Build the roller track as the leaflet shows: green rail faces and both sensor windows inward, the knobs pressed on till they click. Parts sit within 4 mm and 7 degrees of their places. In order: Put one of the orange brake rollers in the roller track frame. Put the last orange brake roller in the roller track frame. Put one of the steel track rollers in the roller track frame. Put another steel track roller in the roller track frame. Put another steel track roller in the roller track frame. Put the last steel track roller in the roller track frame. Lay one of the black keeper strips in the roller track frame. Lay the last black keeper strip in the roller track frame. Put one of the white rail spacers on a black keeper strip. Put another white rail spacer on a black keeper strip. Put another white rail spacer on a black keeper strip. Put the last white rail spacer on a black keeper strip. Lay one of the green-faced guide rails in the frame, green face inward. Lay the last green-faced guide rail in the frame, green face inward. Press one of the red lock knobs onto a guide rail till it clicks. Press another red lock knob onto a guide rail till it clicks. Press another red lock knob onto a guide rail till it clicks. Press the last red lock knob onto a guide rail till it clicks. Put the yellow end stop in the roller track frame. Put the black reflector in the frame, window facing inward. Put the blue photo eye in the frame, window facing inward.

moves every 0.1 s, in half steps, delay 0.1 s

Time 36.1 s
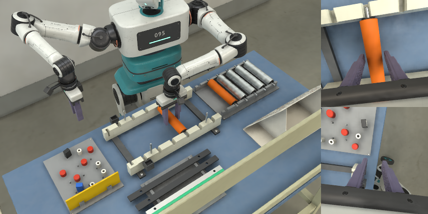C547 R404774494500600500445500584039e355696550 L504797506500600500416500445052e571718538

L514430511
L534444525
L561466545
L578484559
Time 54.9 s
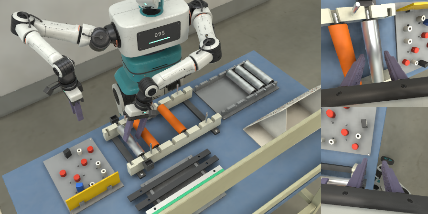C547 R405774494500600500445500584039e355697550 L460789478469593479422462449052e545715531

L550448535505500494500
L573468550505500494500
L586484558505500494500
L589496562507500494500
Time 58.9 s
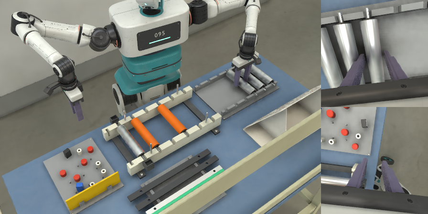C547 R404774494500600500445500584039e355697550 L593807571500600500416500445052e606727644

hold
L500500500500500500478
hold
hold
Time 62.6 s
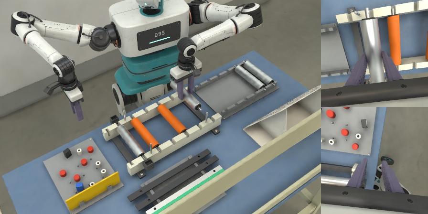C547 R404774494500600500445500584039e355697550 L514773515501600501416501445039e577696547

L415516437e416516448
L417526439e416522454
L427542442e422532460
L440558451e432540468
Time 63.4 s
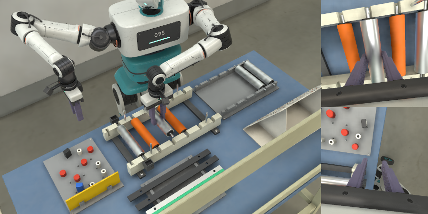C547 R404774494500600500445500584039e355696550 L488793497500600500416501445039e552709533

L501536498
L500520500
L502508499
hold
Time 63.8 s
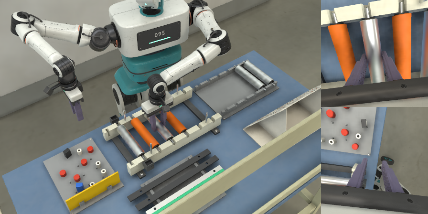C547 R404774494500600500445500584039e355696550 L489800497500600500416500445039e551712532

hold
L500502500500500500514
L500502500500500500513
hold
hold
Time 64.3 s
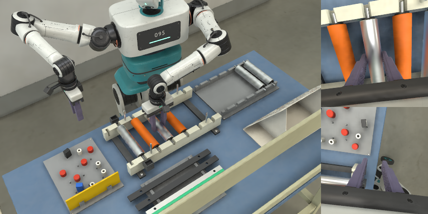C547 R404774494500600500445500584039e355696550 L489800496500600500416500445053e552712532

L500500500
hold
L500482500
L500452500
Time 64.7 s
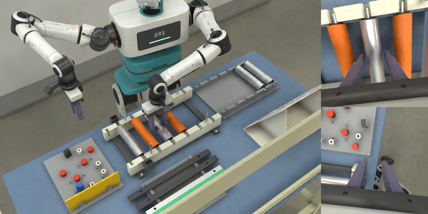C547 R404774494500600500445500584039e355696550 L489799496500600500416500445052e552711532

L507432504
L518430513
L539444528
L565464545
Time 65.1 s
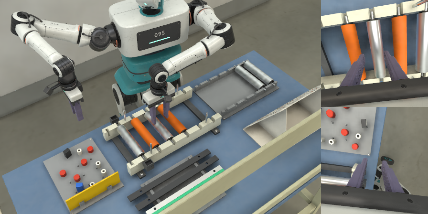C547 R404774494500600500445500584039e355696550 L493785500500600500416500445052e558703536

L582480559
L589492563e591480548
L589498563e587484554
L589504563e584494559
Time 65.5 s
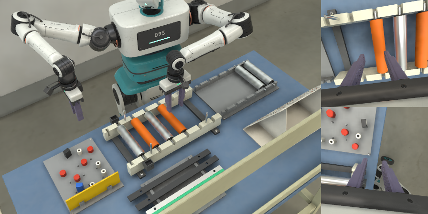C547 R405774494500600500445500584039e355696550 L512782513500600499416499445052e578699546

L589508563e582498566
L589510563
L589510562
L589510562
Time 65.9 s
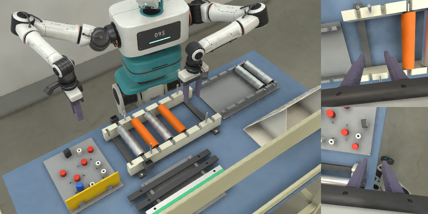C547 R404774494500600500445500584039e355696550 L532783527500600499416499445052e596700563

L589510563
L589512563e560518605
L589512563e549522611
L589510562e541528617
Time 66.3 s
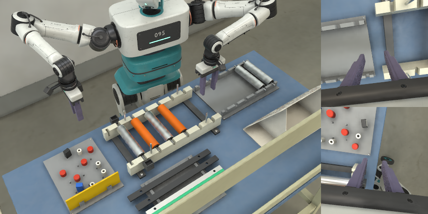C547 R405774494500600500445500584039e355696550 L549785539499600499416499445052e607703580

L591510561
L591512563
L589512563
L591510563
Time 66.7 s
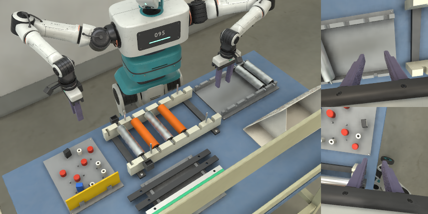C547 R405774494500600500445500584039e355696550 L571788555499600499416499445052e614715617

L591510563
L591510563
L591512563
L591512563e455554582
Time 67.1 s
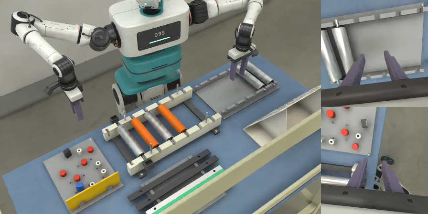C547 R404774494500600500445500584039e355696550 L590790569499600499416499445052e607727642

L584510559e458544564
L571508550e466526547
L550506535e477518530
L525502516e492508509
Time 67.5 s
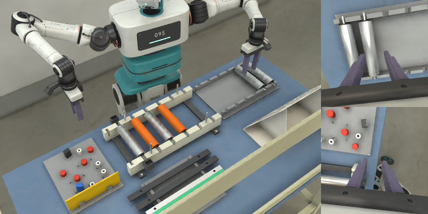C547 R404773494500600500445500584039e355696550 L605792579499600499416499445052e599735654

hold
hold
hold
L501526498
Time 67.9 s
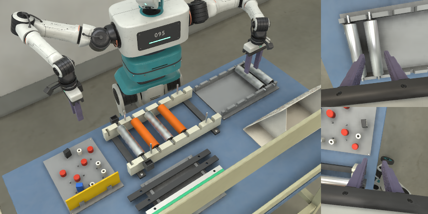C547 R404774494500600500445500584039e355696550 L606792580500600500416500445052e599735654

L501552496
L499558498
L500550500
L500538500
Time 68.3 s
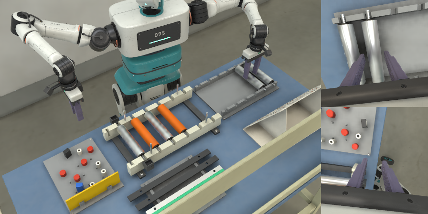C547 R404774494500600500445500584039e355696550 L606803579500600501416500445052e599734654

L500526500
L500514500
hold
hold
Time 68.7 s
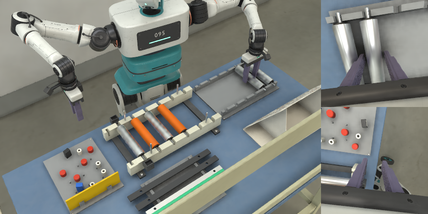C547 R404774494500600500445500584039e355696550 L606807579500600500416500445052e599733654

L500498500500500500478
hold
L500500500
hold
L500498500
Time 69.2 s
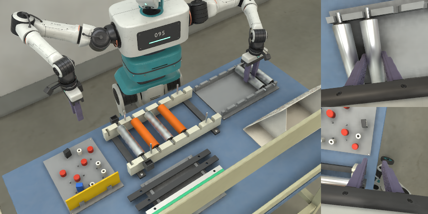C547 R404774494500600500445500584039e355696550 L606807579500600500416500445039e599733654

L500480500e497510503
L500458500
L499438498
L500430500
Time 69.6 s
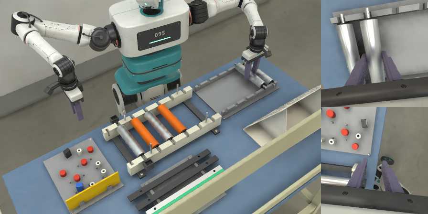C547 R405773494500600500445500584039e355696550 L606799579500600500416500445039e599734654

L500440500
L500458500
L500478500
hold
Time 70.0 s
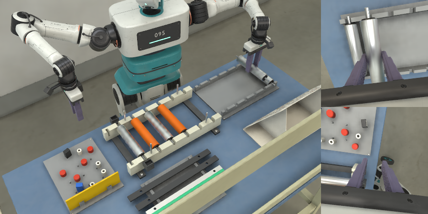C547 R405774494500600500445500584039e355696550 L606790579500600500416500445039e600734653

hold
L473492479
L444486458
L424482445
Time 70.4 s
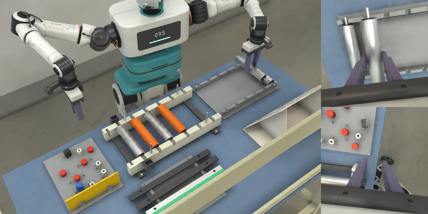C547 R405773494500600500445500584039e355696550 L600788575500600500416501445039e603731649

L416480439
L413480438
L413480438
L411478438e527442392
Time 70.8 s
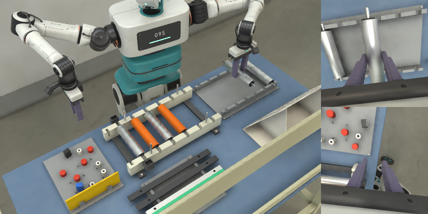C547 R405773494500600500445500584039e355696550 L581784561501600501416501445039e612721629

L411478438e514430385
L413480438
L414480435
L413478436
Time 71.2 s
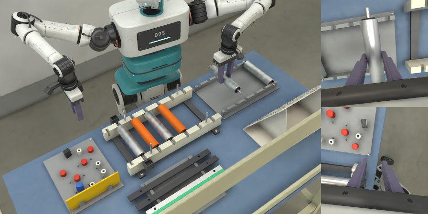C547 R405774494500600500445500584039e355696550 L562780548501600501416501445039e613706602

L413478436
L413480436e455456390
L413480436e445458397
L413478436
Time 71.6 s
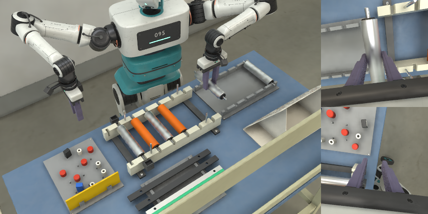C547 R405774494500600500445500584039e355696550 L543776534501600501416501445039e603697576

L413480436
L414488435
L420502440e433492428
L438536453e447510440
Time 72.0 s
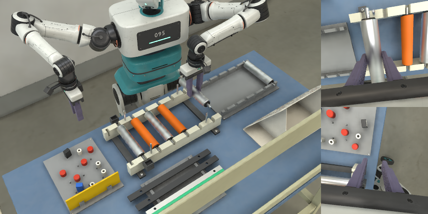C547 R404774494500600500445500584039e355696550 L527774522501600501416501445039e592694561

L459568468e465530452
L480580483e482536468
L494574493
L499562498
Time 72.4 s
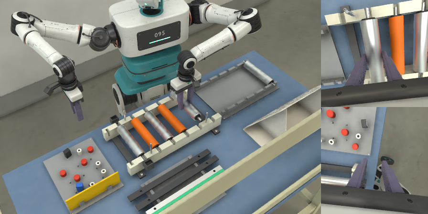C547 R405774494500600500445500584039e355696550 L519791516500600501416501445039e583701549

L501552498
L501536498
L502522499
L500508500
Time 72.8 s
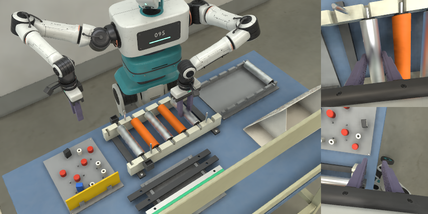C547 R405774494500600500445500584039e355696550 L519799516500600500416500445039e582705547

hold
hold
L500502500500500500514
L500502500500500500513
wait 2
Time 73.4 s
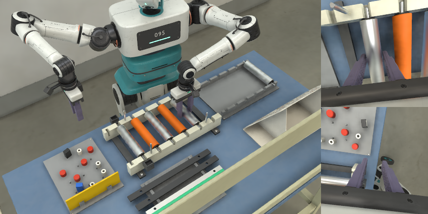C547 R404774494500600500445500584039e355696550 L519800516500600500416500445053e582706547

hold
hold
L500484500
L500454500
L506436505
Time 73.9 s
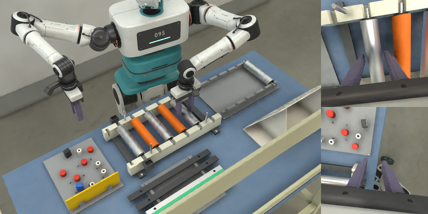C547 R404774494500600500445500584039e355696550 L519795516500600500416500445052e583704548

L514432511
L532444524e530466539
L558462541e551474560
L578480554e566488577
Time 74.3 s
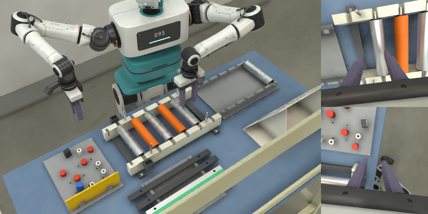C547 R404774494500600500445500584039e355696550 L524784520500600500416500445052e587698553

L584492559
L584498559
L584504561
L584506561
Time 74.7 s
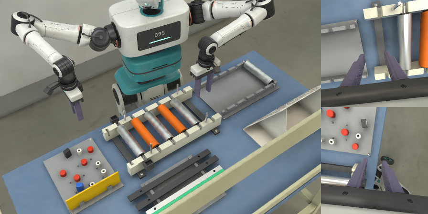C547 R404774494500600500445500584039e355696550 L542782533500600500416499445052e602698572

L584508559e546528607
L584510559e534530611
L584512561e526538617
L584512561
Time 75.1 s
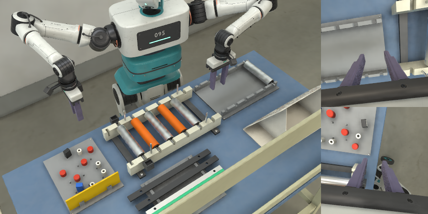C547 R404774494500600500445500584039e355697550 L563784548499600500416499445052e613707604

L586512558
L584512561
L584512561
L586512560
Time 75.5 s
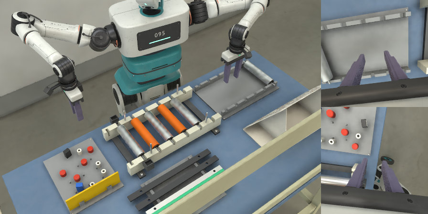C547 R404774494500600500445500584039e355697550 L581787561499600499416499445052e612721631

L588512560
L586512560
L586512560e458550569
L586512560
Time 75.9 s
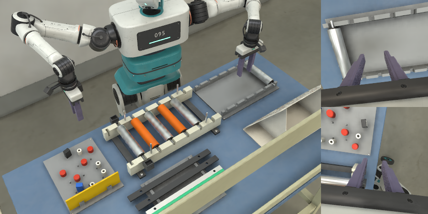C547 R404773494500600500445500584039e355696550 L599789575499600499416499445052e603733649

L586512558
L581510556
L568508549e477500530
L547506534
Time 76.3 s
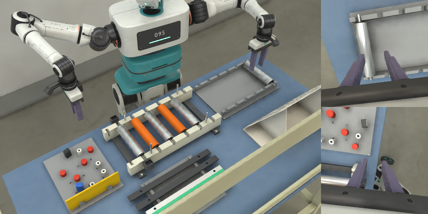C547 R405774494500600500445500584039e355696550 L616791586499600499416499445052e596737658

L523504514
hold
hold
hold
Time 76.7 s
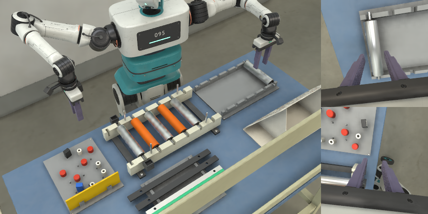C547 R404774494500600500445500584039e355696550 L619792588500600500416500445052e595737658

L499526498
L501550498
L502556499
L500550500e497504503
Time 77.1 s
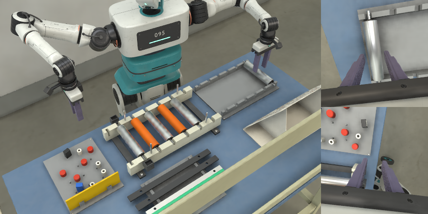C547 R405774494500600500445500584039e355696550 L619801588500600501416500445052e595736659

L500538500e497508503
L500526500
L500514500
hold
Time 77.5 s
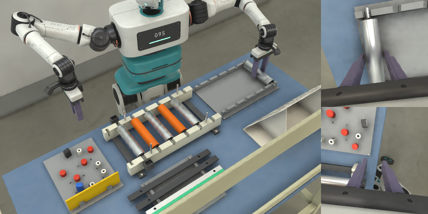C547 R404774494500600500445500584039e355697550 L619807588500600500416500445052e595736659

hold
L500500500500500500478
hold
hold
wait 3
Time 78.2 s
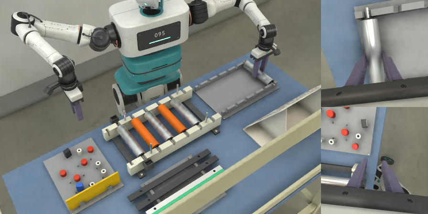C547 R404774494500600500445500584039e355697550 L619807588500600500416500445039e595736659

L500496500
L500478500
L499456498
L499440498
L500430500e502502499
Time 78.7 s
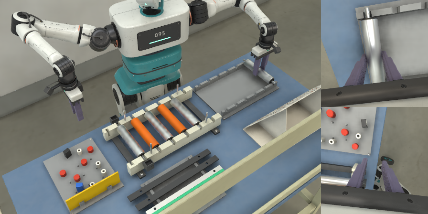C547 R405773494500600500445500584039e355697550 L619801588500600500416500445039e595736659

L500438500e503504497
L500458500500500500500e503498497
L500478500e503494497
Le502494499
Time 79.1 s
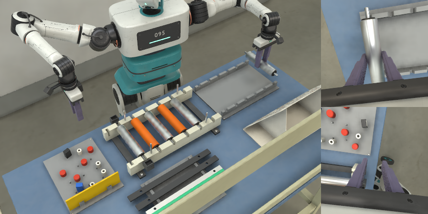C547 R405773494500600500445500584039e355696550 L619790588500600500416500445039e596736658

hold
hold
L473494479
L442490459
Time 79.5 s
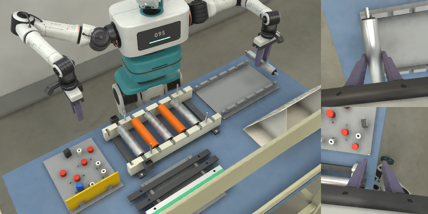C547 R405774494500600500445500584039e355696550 L619789588500600500416500445039e596735658

L424488445
L416486439
L413486438
L413488438
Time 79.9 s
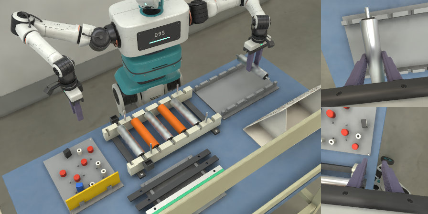C547 R404774494500600500445500584039e355696550 L604787577501600500416501445039e602731651

L411488437
L411486437
L413486436
L413486436e523448387
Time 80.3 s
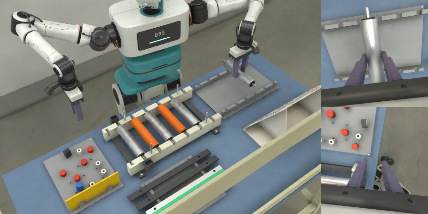C547 R405774494500600500445500584039e355696550 L582785561501600501416501445039e613720626

L413486436e511442380
L412488434e499446375
L410490435e486454373
L410492435e474460376
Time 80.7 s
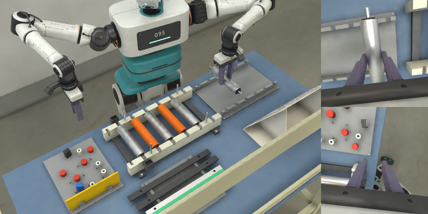C547 R405774494500600500445500584039e355696550 L563783547501600501416501445039e613708598

L412496434e463468380
L413500436e454478386
L415510437e448488394
L422524441e447500405
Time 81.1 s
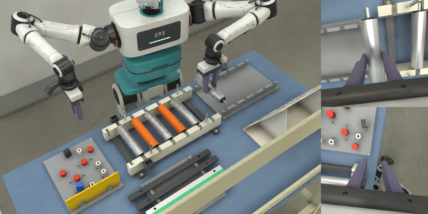C547 R404774494500600500445500584039e355697550 L544783533501600501416501445039e603703571

L448538459e463512436
L475550478e481524464
L491554492e495528483
L499550498e499526490
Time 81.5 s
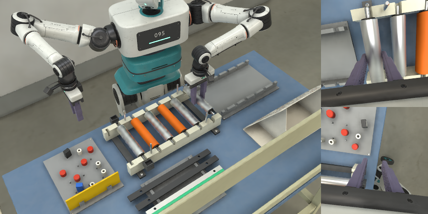C547 R404774494500600500445500584039e355696550 L534791526501600501416501445039e597706562

L501536498e500518494
L499522498
L500508500
hold
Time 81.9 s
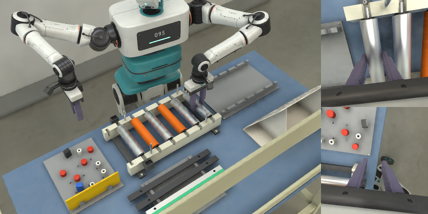C547 R404774494500600500445500584039e355696550 L534800526500600500416500445039e597710560

hold
L500500500500500500515
L500500500500500500513
hold
hold
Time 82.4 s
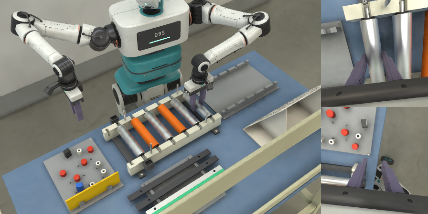C547 R404774494500600500445500584039e355696550 L534800526500600500416500445051e597711560

hold
hold
L500484500
L500452500
